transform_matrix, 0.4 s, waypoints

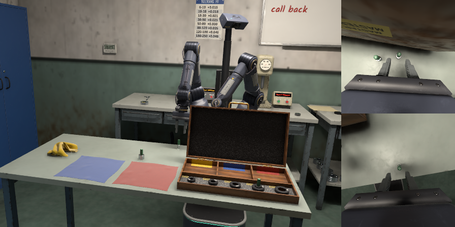R 394 -243 110, 16 -2 -99, -10 -99 0, 40. L 500 -18 101, 54 5 -84, 9 -100 0, 40. Base. Camera 2044 -1 636, -95 -18 -24, -19 98 3
right matrix: 0.982 -0.103 0.160 0.394 -0.102 -0.995 -0.017 -0.243 0.161 0.000 -0.987 0.110; gripper: 0.040
left matrix: 0.835 0.086 0.543 0.500 0.072 -0.996 0.046 -0.018 0.545 0.001 -0.838 0.101; gripper: 0.040
base: 0.000 0.000 0.000

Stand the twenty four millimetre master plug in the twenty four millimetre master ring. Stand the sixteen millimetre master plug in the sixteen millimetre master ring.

right matrix: 0.989 0.015 0.150 0.407 0.015 -1.000 0.002 -0.249 0.150 0.000 -0.989 0.043
left matrix: 0.831 0.138 0.538 0.537 0.116 -0.990 0.075 -0.020 0.543 0.000 -0.840 0.043
